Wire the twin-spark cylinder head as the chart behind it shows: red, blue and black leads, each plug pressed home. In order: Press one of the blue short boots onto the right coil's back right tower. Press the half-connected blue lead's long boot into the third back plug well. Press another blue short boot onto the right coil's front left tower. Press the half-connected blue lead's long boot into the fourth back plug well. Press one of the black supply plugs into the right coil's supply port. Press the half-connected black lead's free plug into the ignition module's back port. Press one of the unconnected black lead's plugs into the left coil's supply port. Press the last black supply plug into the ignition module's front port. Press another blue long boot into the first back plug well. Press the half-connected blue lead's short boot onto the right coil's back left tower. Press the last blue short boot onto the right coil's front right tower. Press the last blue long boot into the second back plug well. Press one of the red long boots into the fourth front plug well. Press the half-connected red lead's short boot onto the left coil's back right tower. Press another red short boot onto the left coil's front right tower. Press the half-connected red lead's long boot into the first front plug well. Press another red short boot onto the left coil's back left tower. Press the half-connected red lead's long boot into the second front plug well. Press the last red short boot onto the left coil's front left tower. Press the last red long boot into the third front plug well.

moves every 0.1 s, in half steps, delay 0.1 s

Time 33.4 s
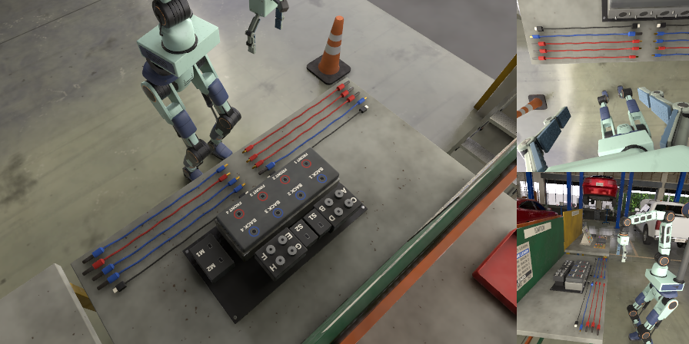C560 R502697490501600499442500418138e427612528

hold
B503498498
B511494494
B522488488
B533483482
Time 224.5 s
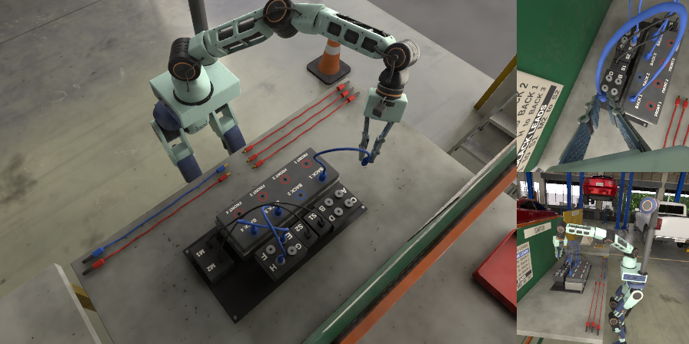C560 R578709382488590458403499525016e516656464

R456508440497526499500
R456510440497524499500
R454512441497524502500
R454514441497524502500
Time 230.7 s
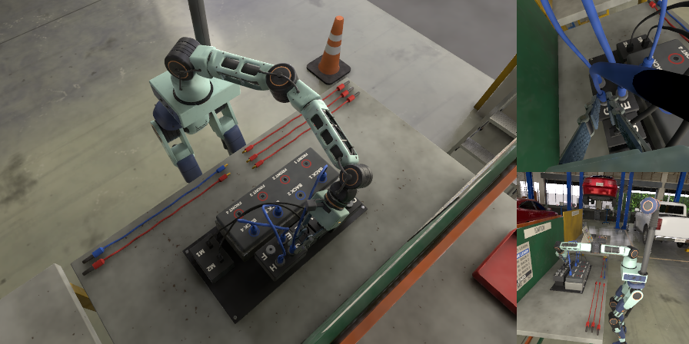C560 R531752329450576459437501578016e518689431

hold
hold
hold
hold
R499502498502500499500
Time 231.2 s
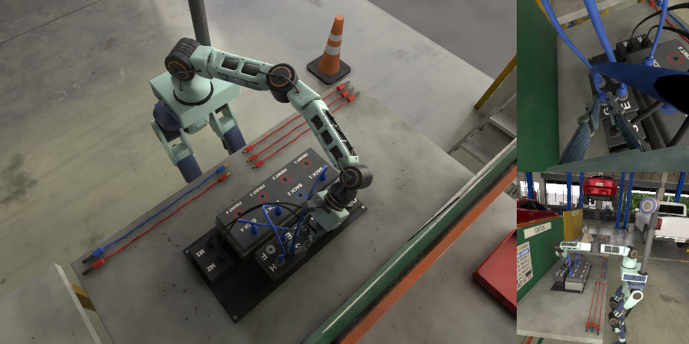C560 R531752329451577460438501578016e518688431

R499498498
hold
R499496498
hold
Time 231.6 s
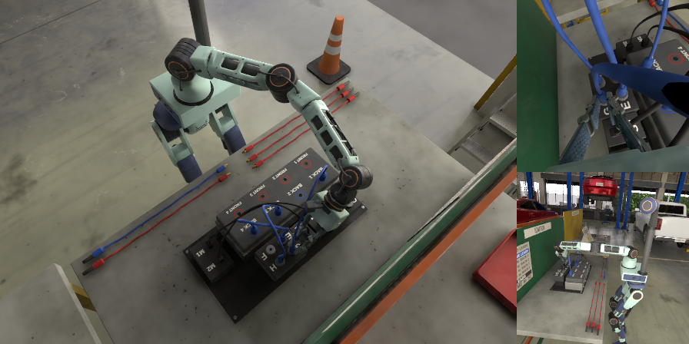C560 R531752329451578461438500578016e518687430

hold
hold
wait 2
R500498500500500500514
R500498500500500500509
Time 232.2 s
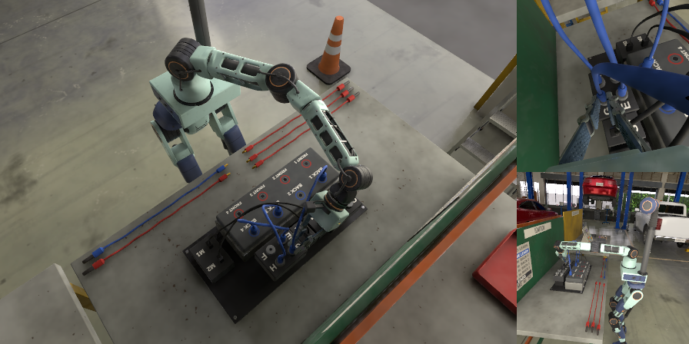C560 R531752329451578461438500578016e518687430

R500500500
R503502501
R505496504
R510486508
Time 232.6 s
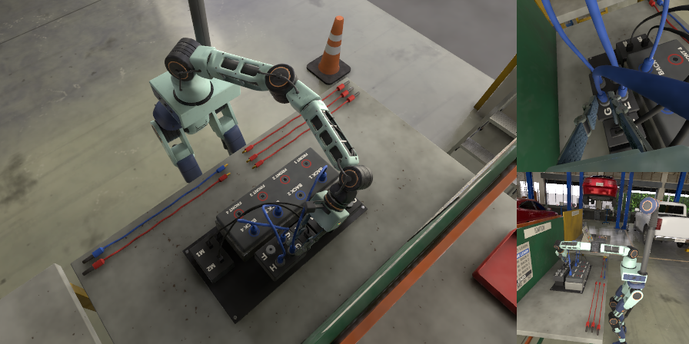C560 R531751329451578461438500578026e517687430

R517474513
R521468515
R521466518
R519466519
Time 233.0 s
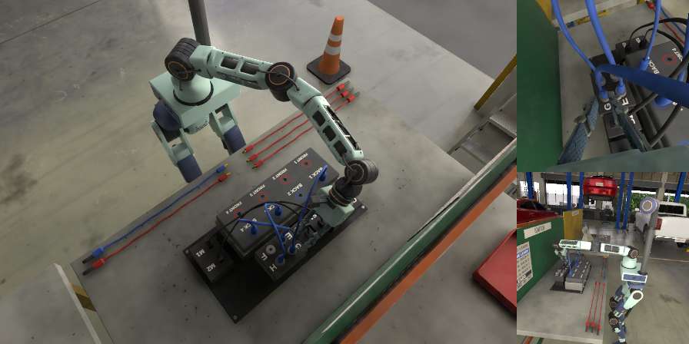C560 R534747331451578461438500578026e517685430

R519464519
R518464517
R518462514
R517464513500500500500
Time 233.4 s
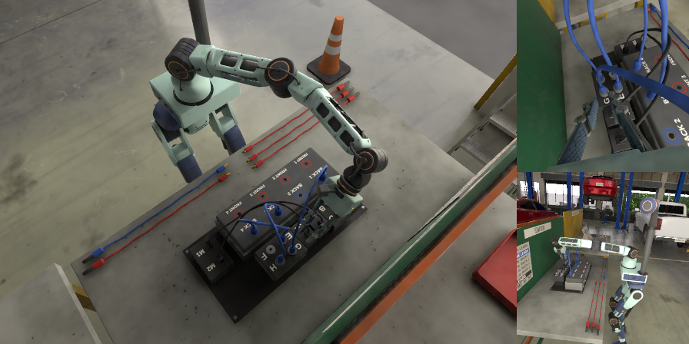C560 R539739335451578461438500578026e517682431

R515470512
R511478510
R506488506
hold
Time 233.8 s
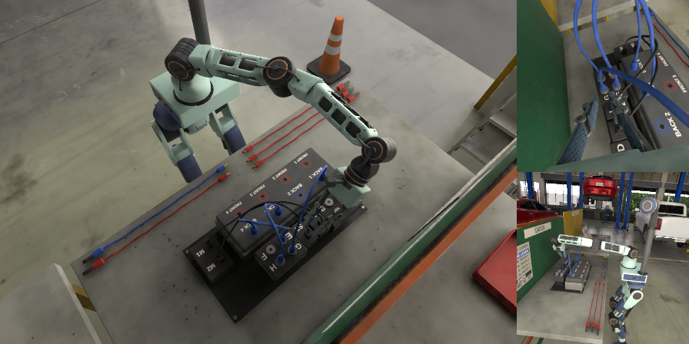C560 R542732338451578461437501578026e516680430

hold
hold
R507484503502498499500
R514464510502494496500
R519444519506490494500
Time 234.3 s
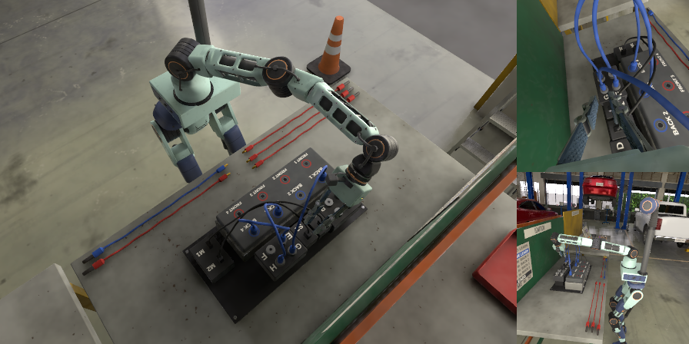C560 R543730338452578461437500578026e516680429

R523428526507486493500
R521420527509480492500
R516420530509476492500
R511424533509472492500
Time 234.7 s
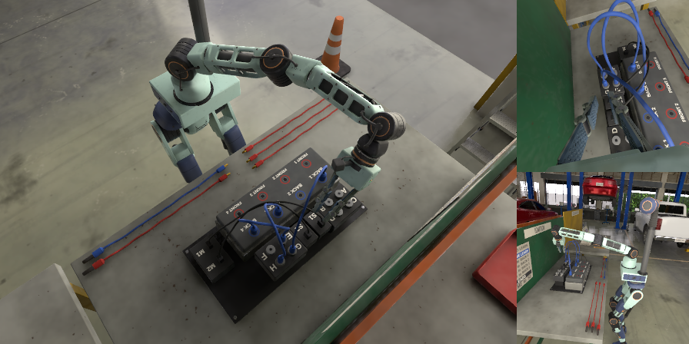C560 R548716343460583460429500570026e514670433

R506430536512470493500e488436552
R498432539512470493500
R490436541512470493500
R480442548515472493500
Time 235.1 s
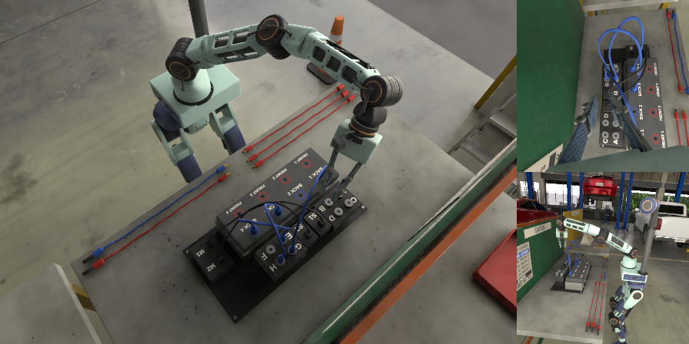C560 R549699351475588460415500553026e511655445

R473448552516474495500
R466452559517476494500
R457458567520482495500
R448468568522488493500
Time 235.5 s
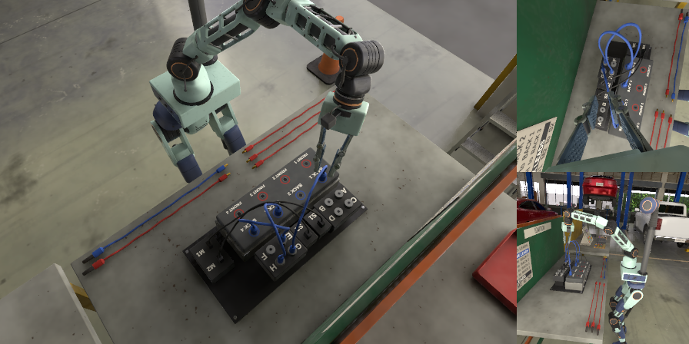C560 R544687363488593466406500534026e502639456

R447482566523492495500e447452533
R443492567523496495500e450460529
R441502565525500494500
R438508560525504494500
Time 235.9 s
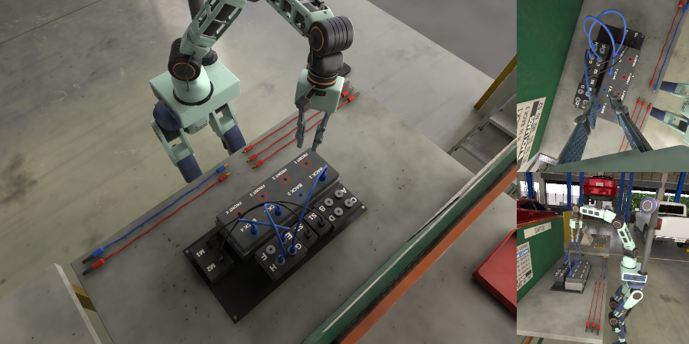C560 R532682379495598481404501527026e489627464

R438514555526506496500
R438522553526508496500
R435526547525510494500
R433532544525512494500e447476502
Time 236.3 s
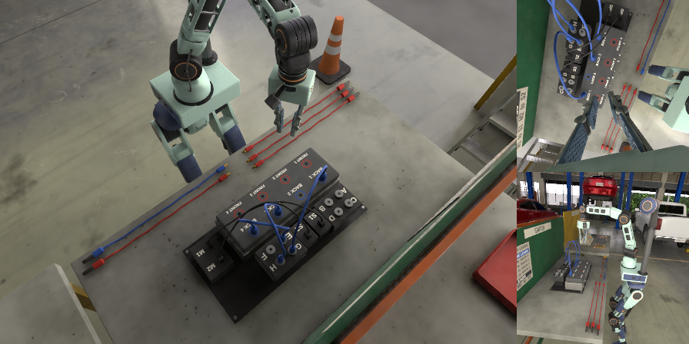C560 R519685392500600499405500530026e476619467

R433536540524514492500e451480497
R438542534524514492500
R439546531525514491500
R437550528524516490500
